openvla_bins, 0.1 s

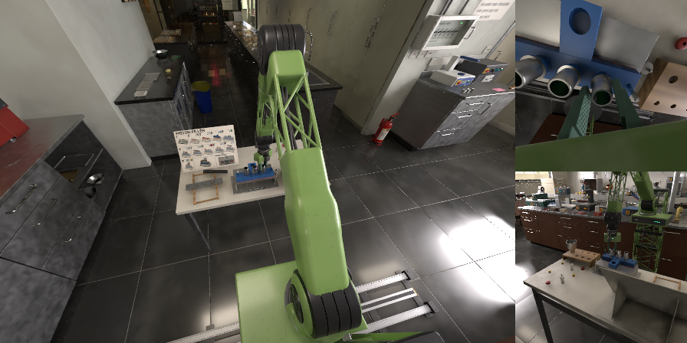R 33 -20 1114, 0 69 72, 73 -49 47, 36. Base. Camera 938, 0 -69 -72

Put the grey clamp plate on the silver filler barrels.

128 124 124 128 128 128 108 128 128 128
